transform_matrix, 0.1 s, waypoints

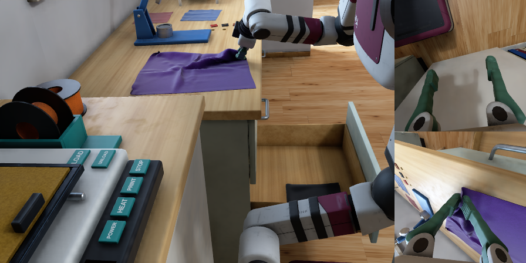R 341 -511 791, 25 -54 -80, 18 84 -51, 2. L 284 212 514, 0 0 -100, 0 100 0, 100. Camera 275 648 1239, 17 -83 -53, -99 -14 -9
right matrix: -0.951 0.178 0.254 0.341 0.013 0.841 -0.540 -0.511 -0.309 -0.510 -0.802 0.791; gripper: 0.002
left matrix: -1.000 0.000 0.000 0.284 0.000 1.000 0.000 0.212 0.000 0.000 -1.000 0.514; gripper: 0.100

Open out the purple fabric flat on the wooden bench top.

right matrix: -0.951 0.177 0.255 0.341 0.012 0.842 -0.539 -0.508 -0.310 -0.509 -0.803 0.788; gripper: 0.000
left matrix: -1.000 -0.001 0.000 0.284 -0.001 1.000 0.000 0.212 0.000 0.000 -1.000 0.514
